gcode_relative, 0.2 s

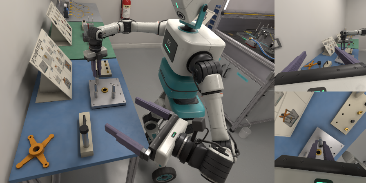R 520 -116 102, 0 0 -100, -82 -57 0, 22. L 396 435 344, 73 -68 -7, -68 -73 2, 128. Base. Camera 446 761 709, -17 -75 -64, -99 13 11

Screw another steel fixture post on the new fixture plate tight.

T1 G91 G1 X0.2 Y0.2 Z0.5 A0.1 B0.0 C23.9 S22.3
